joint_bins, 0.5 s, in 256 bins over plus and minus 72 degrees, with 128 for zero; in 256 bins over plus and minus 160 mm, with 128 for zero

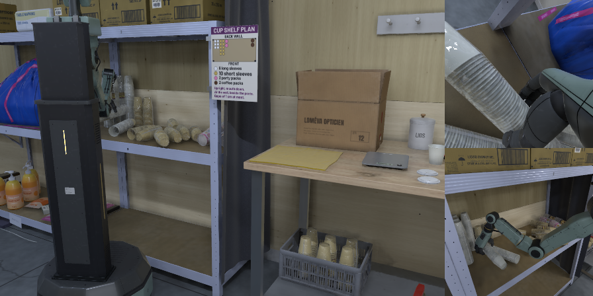R joints -11 39 90 11 -105 -66, 713 147 960, 23 -36 -90, 27 92 -30, 61, tips 21 16 149, 27 97 150, 5 96 150, -16 93 145. Torso joints 603. Base. Camera -1814 -900 1326, 97 11 -23, 11 -99 -1

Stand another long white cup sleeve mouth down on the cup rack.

129 129 129 129 128 132 102 127 128 128 128 128 128 128 128 128 129 127 128 128 128 128 128
